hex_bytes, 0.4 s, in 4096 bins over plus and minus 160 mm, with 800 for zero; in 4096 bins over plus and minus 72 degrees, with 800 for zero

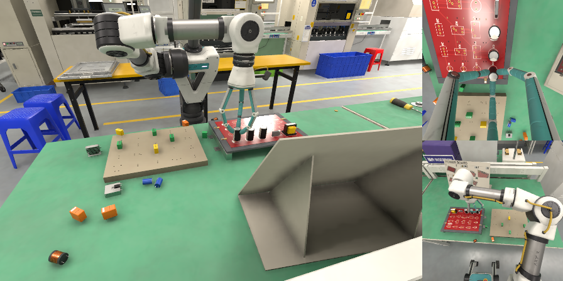R 87 337 616, -1 100 -2, -22 -2 -97, 19, tips 0 -14 199, 14 9 199, -15 8 199. Base. Camera 398, 0 53 85, 100 0 0

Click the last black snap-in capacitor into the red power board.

8077F783F800800800F97800800800800800800800800800800800800
